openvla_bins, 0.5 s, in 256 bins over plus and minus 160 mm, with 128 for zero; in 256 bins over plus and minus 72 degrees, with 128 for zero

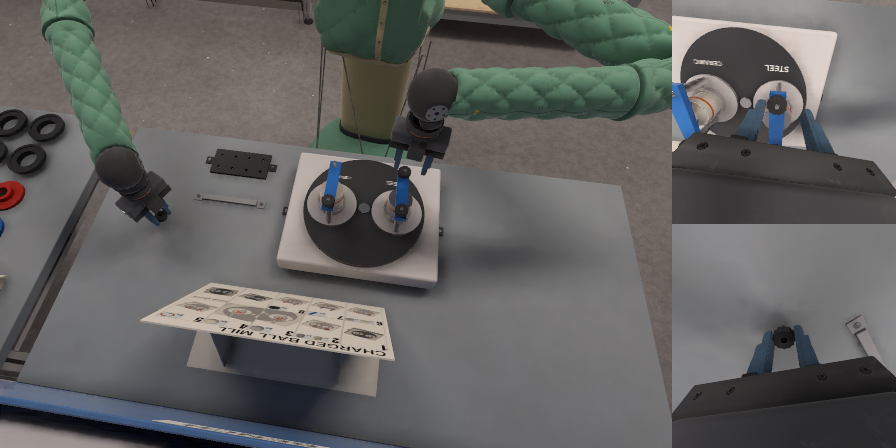R -447 -21 980, 0 45 89, 57 -73 38, 28. L 166 -129 849, 0 45 89, 96 26 -13, 50. Base. Camera 903, 0 -45 -89

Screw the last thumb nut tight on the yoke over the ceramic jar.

212 100 99 128 112 96 0 217 128 100 128 128 128 115 128 128 128
